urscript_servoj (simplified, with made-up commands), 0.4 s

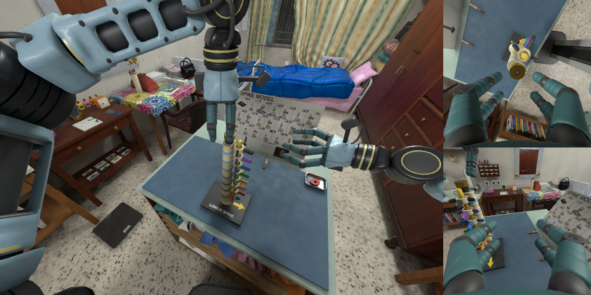R joints 56 88 -56 128 137 -24 39, 476 -162 300, 52 81 -27, 84 -54 0, 62, tips 19 -39 131, 19 39 131, -19 39 131, -19 -39 131. L joints 122 20 -88 85 -61 105 -105, 425 40 376, -1 0 -100, -99 -10 1, 46, tips 19 31 131, 19 -31 131, -19 -31 131, -19 31 131. Torso joints 707. Base. Camera 136 7 583, 73 8 -68, 11 -99 0
right: servoj([0.9719, 1.5434, -0.9815, 2.2327, 2.3869, -0.4166, 0.6892])
right: rq_move(114)
right: set_thumb([0.019, -0.039, 0.131])
right: set_index([0.019, 0.039, 0.131])
right: set_middle([-0.019, 0.039, 0.131])
right: set_ring([-0.019, -0.039, 0.131])
left: servoj([2.1217, 0.3544, -1.5322, 1.4842, -1.0574, 1.8277, -1.8280])
left: rq_move(149)
left: set_thumb([0.019, 0.031, 0.131])
left: set_index([0.019, -0.031, 0.131])
left: set_middle([-0.019, -0.031, 0.131])
left: set_ring([-0.019, 0.031, 0.131])
set_torso([0.707])
set_base([0.000, 0.000, 0.0000])

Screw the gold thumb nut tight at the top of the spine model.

right: servoj([0.9727, 1.5433, -0.9811, 2.2332, 2.3846, -0.4169, 0.6927])
right: rq_move(113)
right: set_ring([-0.019, -0.038, 0.131])
left: servoj([2.3091, 0.4392, -1.6632, 1.3788, -0.9349, 1.9053, -2.0175])
left: set_thumb([0.019, 0.032, 0.131])
left: set_index([0.019, -0.032, 0.131])
left: set_ring([-0.019, 0.030, 0.131])
set_base([0.000, 0.000, 0.0001])
